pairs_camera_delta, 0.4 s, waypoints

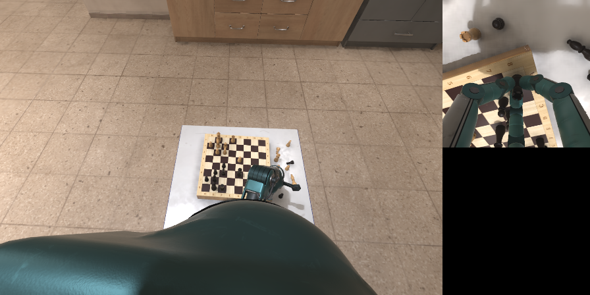R 173 169 819, 0 52 86, -80 52 -31, 9, tips 0 -11 153, 12 7 153, -11 6 153. Camera 1264, 0 -52 -86

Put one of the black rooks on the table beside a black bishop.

position x=+14 y=+28 z=-37 rotation rx=+0.0 ry=+0.5 rz=+0.8 grip=-9 thumb thumb_x=+0 thumb_y=+7 thumb_z=-4 index index_x=-9 index_y=-5 index_z=-6 middle middle_x=+9 middle_y=-5 middle_z=-6
